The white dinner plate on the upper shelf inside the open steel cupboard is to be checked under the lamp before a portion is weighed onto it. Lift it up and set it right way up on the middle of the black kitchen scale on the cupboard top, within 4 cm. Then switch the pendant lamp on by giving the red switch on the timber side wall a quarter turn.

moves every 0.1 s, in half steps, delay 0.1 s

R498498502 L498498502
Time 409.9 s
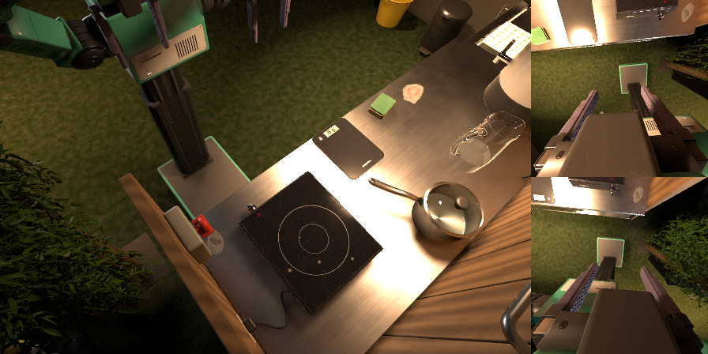C564 R442610371500600500422500438080e379585364 L505625409500600500422500438080e503584479

hold
L496500503498496500500
L496502503498490502500
L496504501497484505500
L496506501495478507500
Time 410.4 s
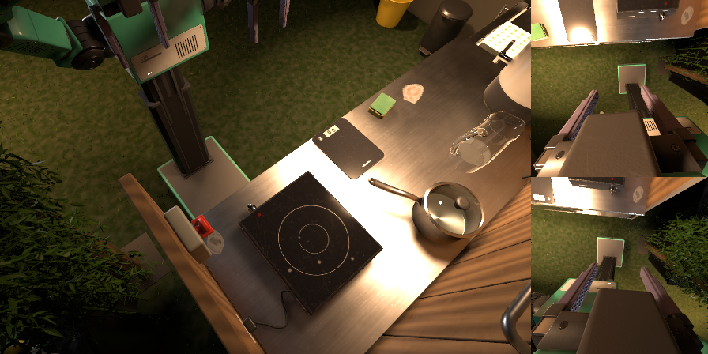C564 R442610371500600500422500438080e379585364 L505626409499600499425498433080e503584480

L496506501494470511500e498502514
R498500502 L494508501492464513500
L492508501492458515500e497506521
L490510500493452519500e497506521
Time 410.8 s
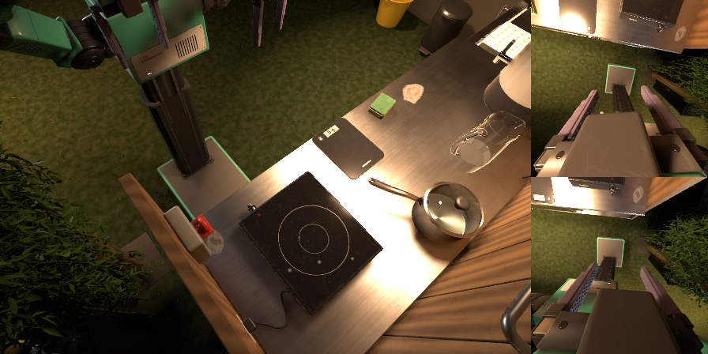C564 R442610371500600500422500438080e379585364 L504628409491599492444489418080e504585483

L487510496493448523500e500510524
L487508494492442528500e500512526
L487508492493436533500e501514530
L484506490496430539500e501516530
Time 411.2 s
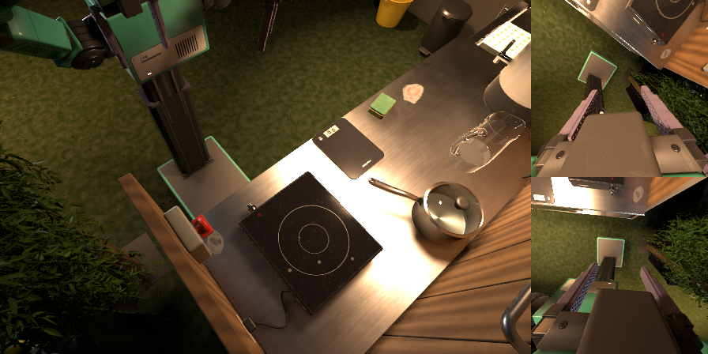C564 R442610371500600500422500438080e379585364 L502630407478595480487477404080e503587489

L484504488499426545500e503520532
L484500486500424551500e503524532
L483496482503422558500e501526534
L482492478506420566500
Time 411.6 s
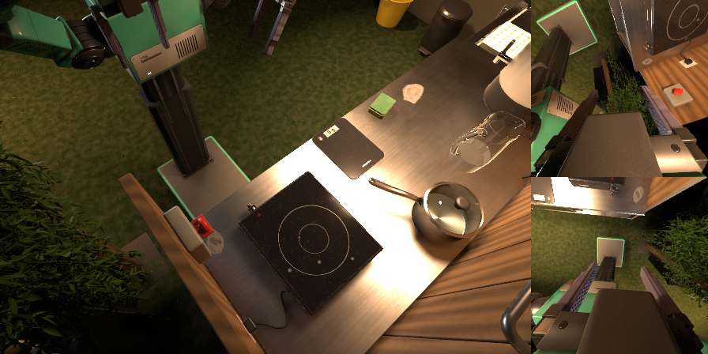C564 R442610371500600500422500438080e379585364 L498631404461584461550483415080e503591496

L484490478512420575500
L486488476517422582500
L488484474520424588500e506536527
L490482473525428595500e509544529
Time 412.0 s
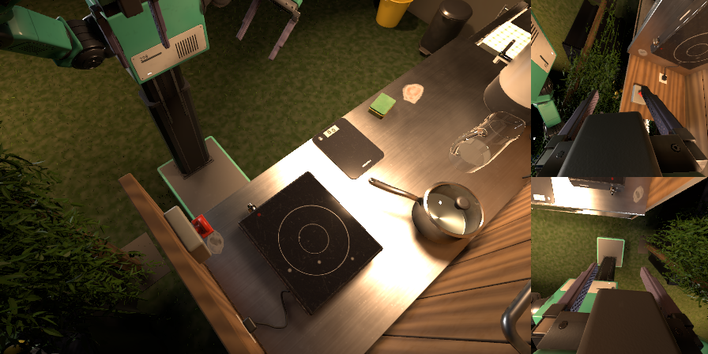C564 R442610371500600500422500438080e379585364 L496629398448560440585534460080e503597503

L494482475528434605500e508544525
L496484474533438610500e507542521
L488482478539450619500e511544519
L460472492546476641500e521546503
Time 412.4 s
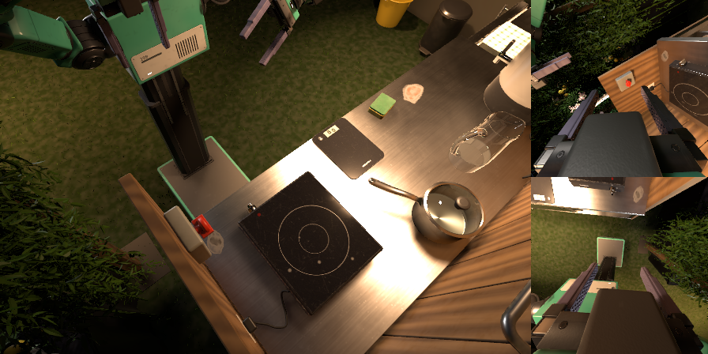C564 R442610371500600500422500438080e379585364 L495625393445530422536593510080e505607509

L447482512559506669500e529546493
L483538521568516678500
L526596524568512665500
L546626533562502654500
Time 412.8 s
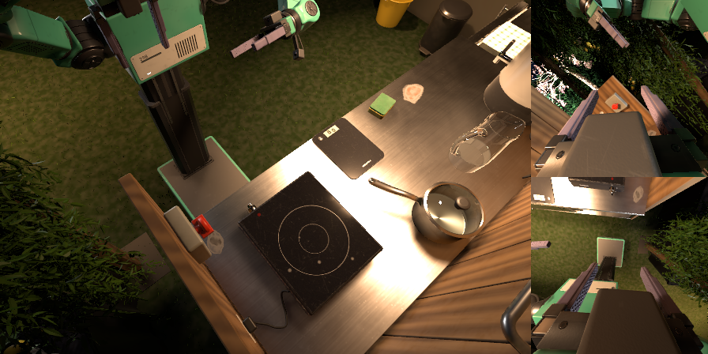C564 R442610371500600500422500438080e379585364 L490629395435483426429549551080e510616508

L548638547559494647500
L542648562554486639500
L530658578551478634500
L526664577547466620500
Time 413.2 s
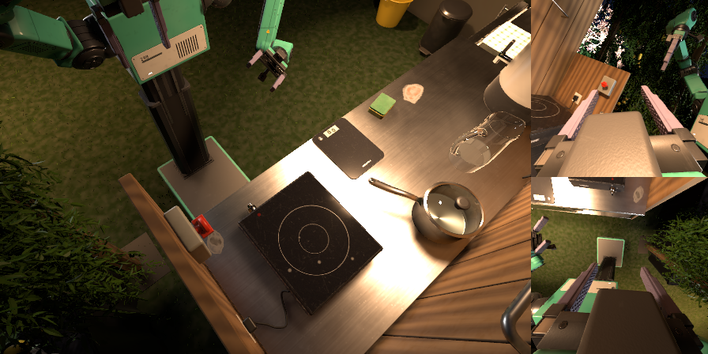C564 R443610371500600500422500438080e379585364 L501661406477463410434438542080e514624505

L527644528535462580500
L525606466522468535500
L517580429517476516500
L504566420514482512500
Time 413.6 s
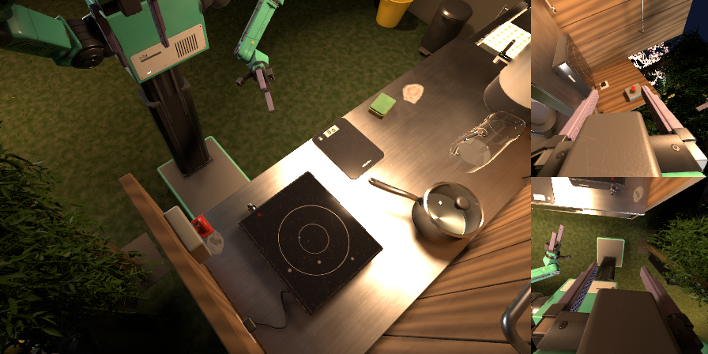C564 R442610372500600500422500438080e379585364 L506690408518480404470406514080e515638505

L490556423514488512500e499572468
L478546426514492514500e500560462
L469538430512498514500
L463530433512500514500
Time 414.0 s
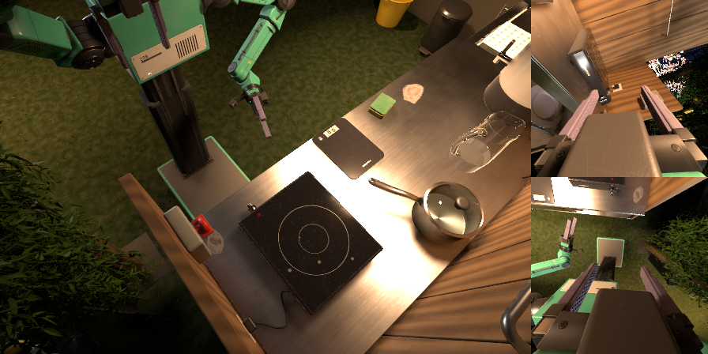C564 R442610371500600500422500438080e379585364 L504702391527492404481402503080e514656498

L460522437510502515500
L459516442508506515500
L457508448506506513500
L461504457506506511500
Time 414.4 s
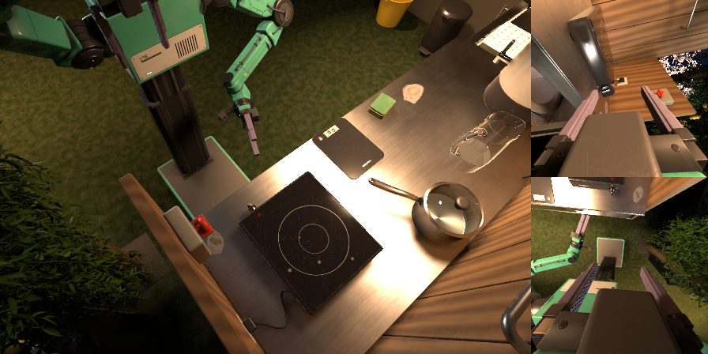C564 R442610371500600500422500438080e379585364 L495707376526500403493400498080e513667489

L464500465505508509500
L469498472503506508500
L477498481501504506500
L484498488501504504500
